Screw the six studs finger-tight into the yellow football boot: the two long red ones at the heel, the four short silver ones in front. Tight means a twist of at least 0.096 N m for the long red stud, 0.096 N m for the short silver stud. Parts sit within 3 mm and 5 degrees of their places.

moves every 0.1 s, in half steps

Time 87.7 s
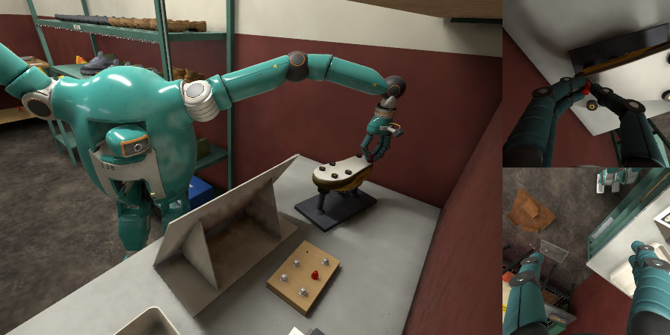C530 R333534359500600500600500508126t500425646i512574647m488574647e303496424 L611601447501600500405501470005t500514644i512492646m488491646e538533465

L500464500t500502500i500498500m500498500
L492450491t500503500i500495501m500496500
L484446474t500508501i500489501m500490501
L468462452t500506501i500489501m500490501
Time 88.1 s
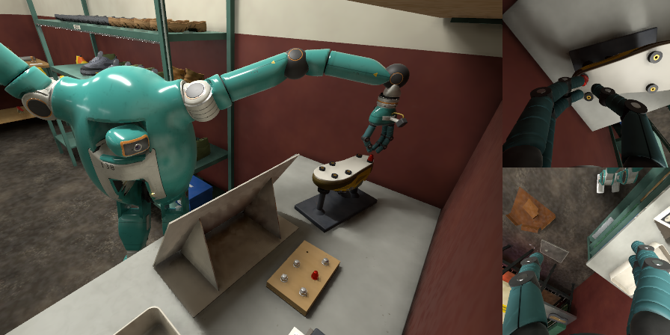C530 R333534359500600500600500508126t500425646i512574647m488574647e303496424 L609591445501600500405501470012t500517645i512488646m488488646e537531466

L453480430
L445490415t500502500m500495500
L443496412i500498500
L440498412t500501500
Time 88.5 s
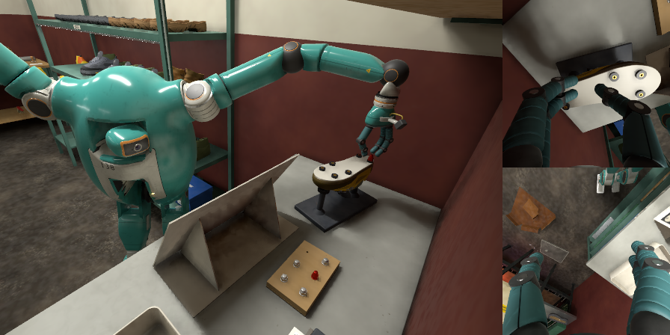C530 R333534359500600500600500508126t500425646i512574647m488574647e303496424 L598588427502600500404502470025t500521645i512480647m488480647e535527468

L441498414498498501500
L443502415
L441504416
L439502413500500503500
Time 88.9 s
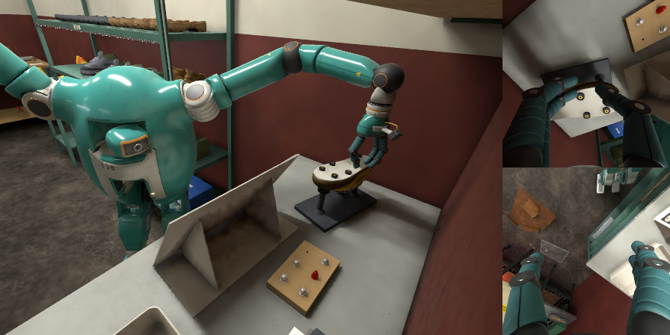C530 R333534359500600500600500508126t500425646i512574647m488574647e303496424 L584588408501600500405501470026t500522645i512479647m488479647e535527465

L439500410
L442502411
L444502411
L442502411
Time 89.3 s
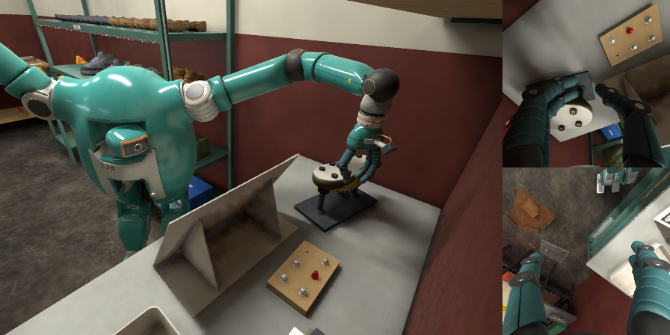C530 R333534359500600500600500508126t500425646i512574647m488574647e303496424 L571588388501600500405501469026t500522645i512479647m488479647e539532455

L441506414498498501500
L442522418
L445542424e502526443
L451564431
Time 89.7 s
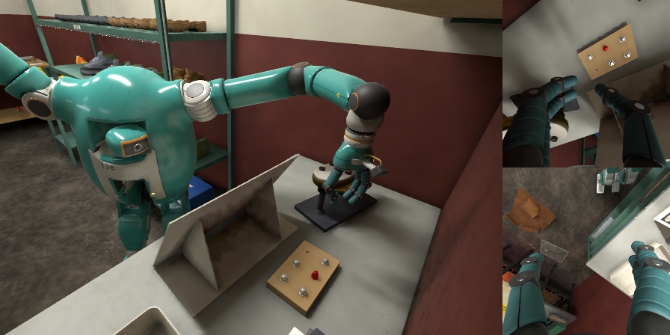C530 R333534359500600500600500508126t500425646i512574647m488574647e303496424 L560592372500600500405500469026t500522645i512479647m488479647e540539443

L456580438
L465590451
L472588463
L480586475500498500500
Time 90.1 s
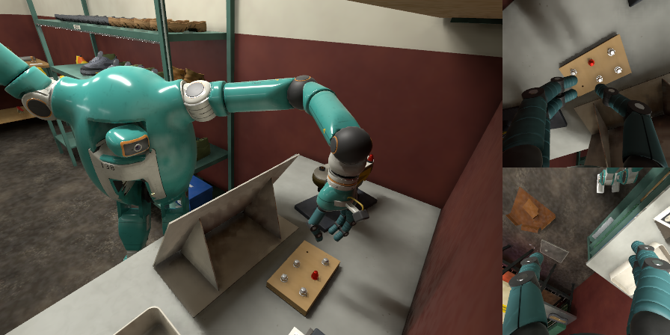C530 R333534359500600500600500508126t500425646i512574647m488574647e303496424 L551610360500600500405500469026t500522645i512479647m488479647e540547432

L489580483
L495566488
L499552493
L500536497
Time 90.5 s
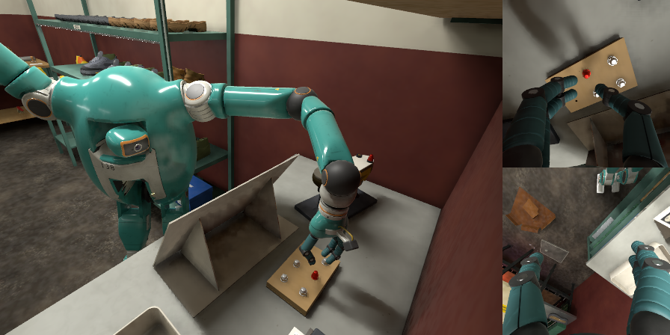C530 R333534359500600500600500508126t500425646i512574647m488574647e303496424 L548627356500600500405500468026t500522645i512479647m488479647e540553428

L500524500
L500512500
L500506500
hold
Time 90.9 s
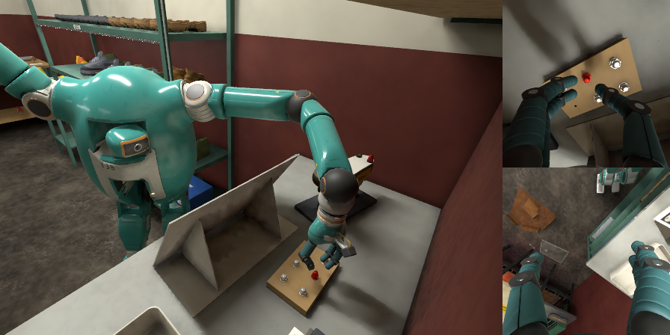C530 R333534359500600500600500508126t500425646i512574647m488574647e303496424 L548631356500600500405500468026t500522645i512479647m488479647e540554428

hold
hold
L500508500
L497518500
L497530500
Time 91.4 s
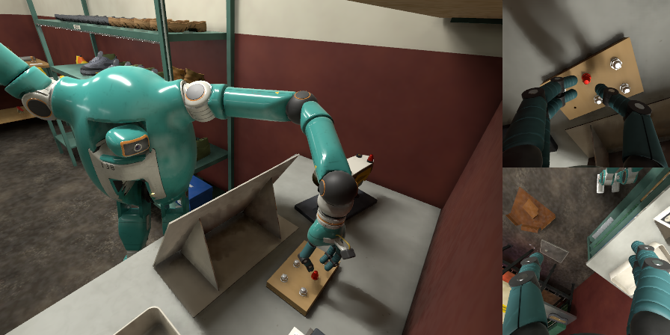C530 R333534359500600500600500508126t500425646i512574647m488574647e303496424 L548633356500600500405500468026t500522645i512479647m488479647e540555427

L496534498498500501500
L497530500
L500524500
L500516500
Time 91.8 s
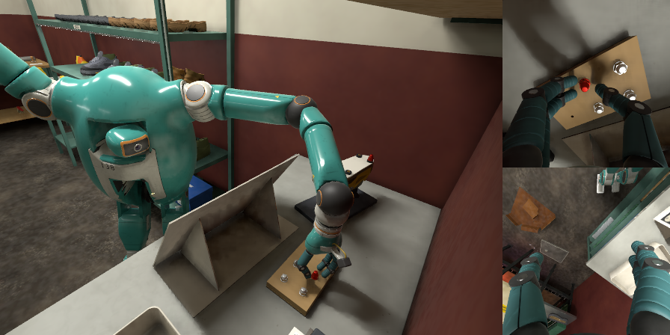C530 R333534359500600500600500508126t500425646i512574647m488574647e303496424 L548640356499600500405499468026t500522645i512479647m488479647e539558426

L499508498
hold
L500502500
hold
hold
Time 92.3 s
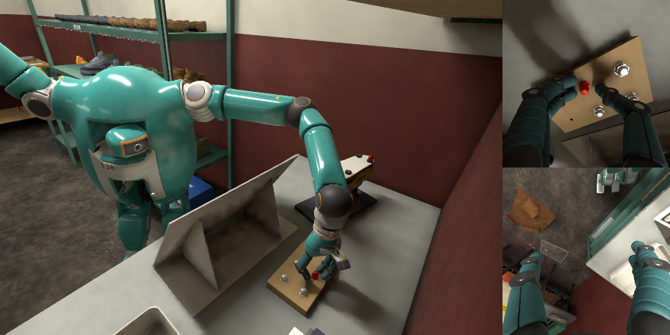C530 R333534359500600500600500508126t500425646i512574647m488574647e303496424 L548641355500600499405499468026t500522645i512479647m488479647e539559426

L503500500t500497500i500504500m500504500
Lt500496500i500505500m500505500
L501502502
Lt500496500i500505500m500505500
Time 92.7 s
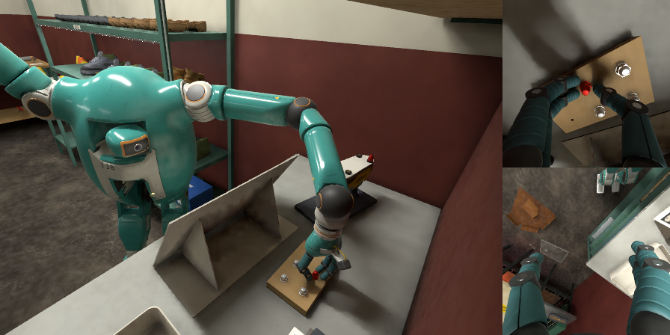C530 R333534359500600500600500508126t500425646i512574647m488574647e303496424 L548641356499600499405499468018t500518645i512484647m488483647e539559426

L500500500t500496500i500505500m500505500
Lt500496500i500505500m500505500
Lt500496500i500505500m500505500
Lt500501500i500505500m500505500
Lt500499500i500501500m500501500
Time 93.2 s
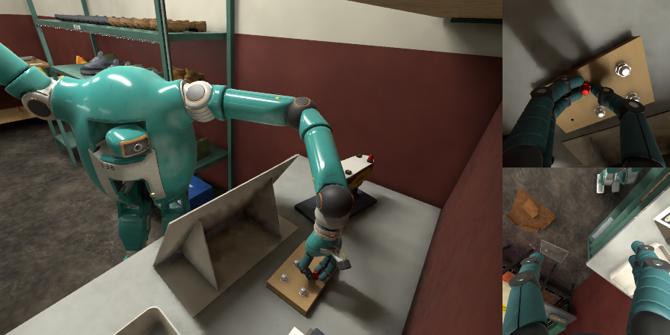C530 R333534359500600500600500508126t500425646i512574647m488574647e303496424 L548641356500600499405499468010t500515646i512489647m488488647e539559426

Lt500496499i500502499m500503499
Lt500491497i500503498m500504498
Lt500490496i500506497m500506497
hold
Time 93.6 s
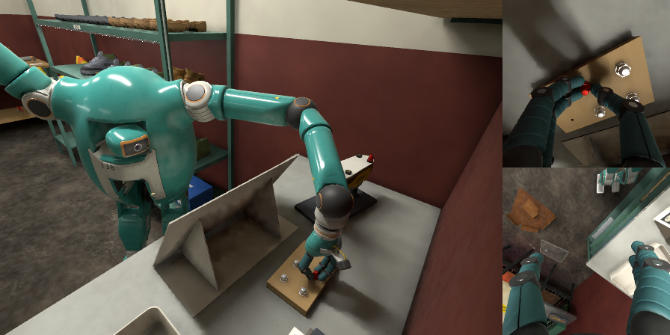C530 R333534359500600500600500508126t500425646i512574647m488574647e303496424 L548641356500600499405499468008t500514645i512489646m488488647e539559426

Li500506498m500508497
hold
L500498500
L500494500500498500500
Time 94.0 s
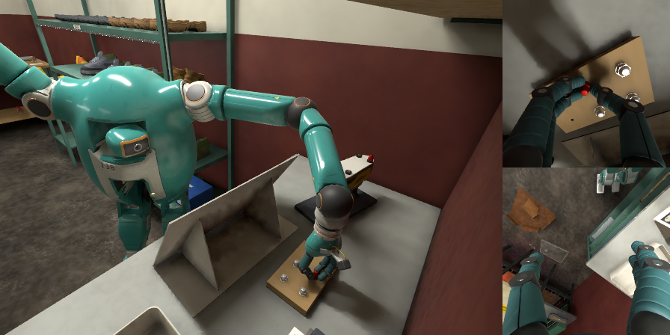C530 R333534359500600500600500508126t500425646i512574647m488574647e303496424 L548641356499600500405499468007t500513645i512490646m488488647e539559426

L500486500
L502470499
L502456499500492500500
L501440502500464500500
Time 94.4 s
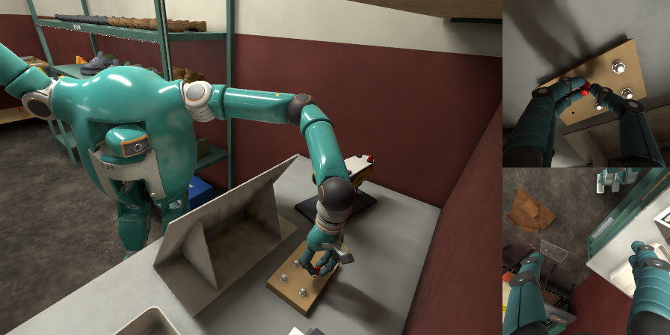C530 R333534359500600500600500508126t500425646i512574647m488574647e303496424 L548635355500600499406499465007t500513645i512490646m488488647e540556427

L501428504500436500500
L504414507500424500500
L507404515500420500500
L510402525501420502500
